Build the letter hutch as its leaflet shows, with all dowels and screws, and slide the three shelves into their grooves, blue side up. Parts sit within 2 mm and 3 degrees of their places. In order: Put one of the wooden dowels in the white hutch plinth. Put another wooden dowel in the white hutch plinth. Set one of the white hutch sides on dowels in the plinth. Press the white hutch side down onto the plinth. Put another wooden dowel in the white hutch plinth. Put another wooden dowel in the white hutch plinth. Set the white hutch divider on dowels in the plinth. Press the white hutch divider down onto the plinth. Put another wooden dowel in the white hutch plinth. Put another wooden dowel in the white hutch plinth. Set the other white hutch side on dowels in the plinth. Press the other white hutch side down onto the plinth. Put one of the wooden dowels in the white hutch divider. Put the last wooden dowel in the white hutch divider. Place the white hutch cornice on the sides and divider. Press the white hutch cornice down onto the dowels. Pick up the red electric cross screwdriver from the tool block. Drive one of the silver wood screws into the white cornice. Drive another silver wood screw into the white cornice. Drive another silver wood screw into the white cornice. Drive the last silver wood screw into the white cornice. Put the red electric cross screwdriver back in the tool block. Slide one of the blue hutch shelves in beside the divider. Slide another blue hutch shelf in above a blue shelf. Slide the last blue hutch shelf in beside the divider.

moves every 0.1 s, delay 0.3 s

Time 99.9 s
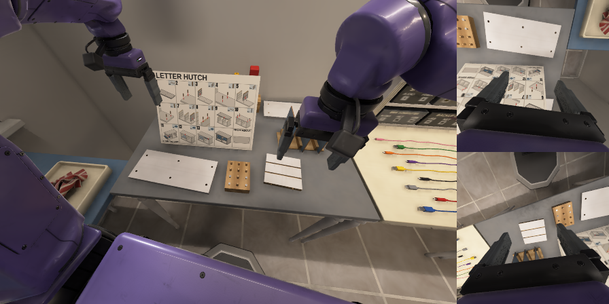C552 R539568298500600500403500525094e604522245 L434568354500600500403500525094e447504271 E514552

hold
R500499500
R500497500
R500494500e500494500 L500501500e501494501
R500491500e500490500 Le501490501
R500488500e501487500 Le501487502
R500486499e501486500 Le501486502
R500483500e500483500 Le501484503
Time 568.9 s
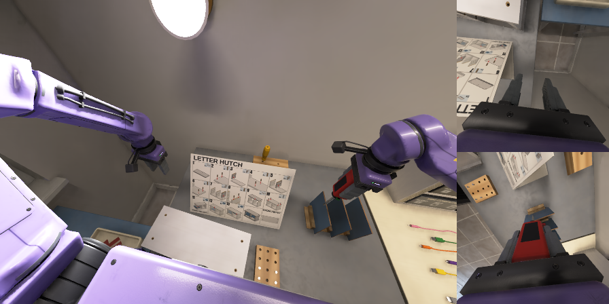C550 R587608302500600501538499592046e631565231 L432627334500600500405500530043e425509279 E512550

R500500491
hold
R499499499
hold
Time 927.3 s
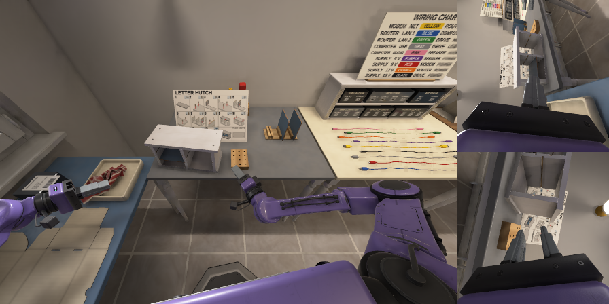C548 R511637350457521588460409502033e612594292 L391621322573531561476595480000e367589208 E490548

R543498527498499483500
R542498528498499483500
R542498527499499483500
R543498526499499484500
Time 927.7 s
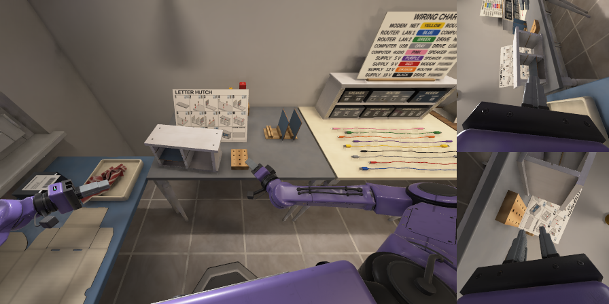C548 R527636360461531587441419502028e620585284 L391621322573531561476595480000e367589207 E490548

R544498525499499484500
R543498525498499484500
R543498525499499483500
R543498526499499483500
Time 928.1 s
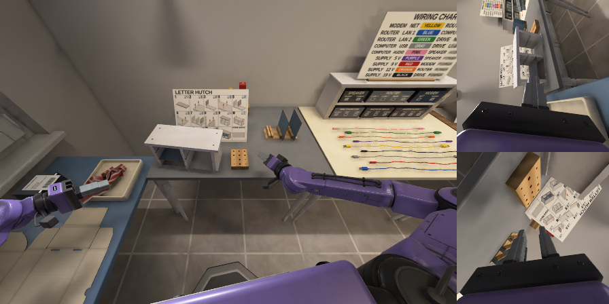C548 R540635368467539586427432503028e623581279 L391621322573531561476595480000e367589207 E490548

R540499528499499483500
R537498531499500483500
R533499535498499482500
R531499538498499481500e490496518
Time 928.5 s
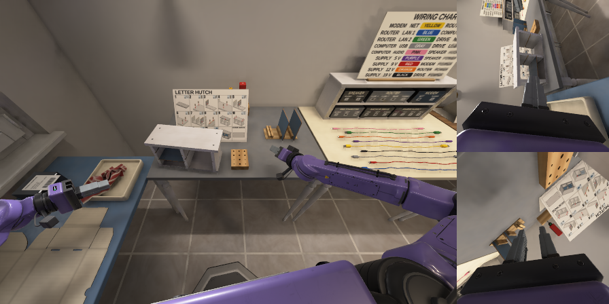C548 R558635379476548584413451502028e625578275 L391621322573531561476595480000e367589207 E490548

R528500539499499481500e489497522
R527500538499499482500e487497523
R527499539499499482500
R527499539499499482500
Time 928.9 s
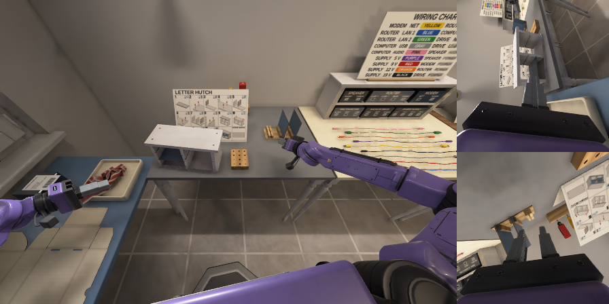C548 R570635393486554583404473502028e622576281 L391621322573531561476595480000e367589207 E490548

R522504537499500485500
R517510534499500489500
R509511526
R504511518
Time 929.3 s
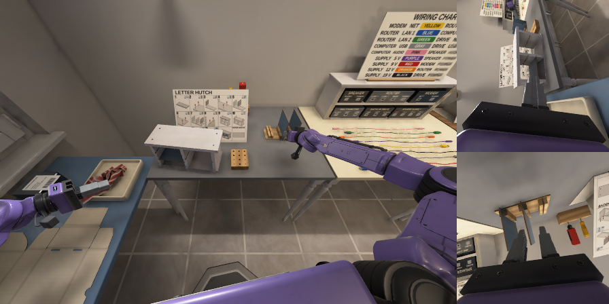C548 R580635407497557582400495500028e616575291 L391621322573531561476595480000e367589207 E490548

hold
R500503503
hold
hold
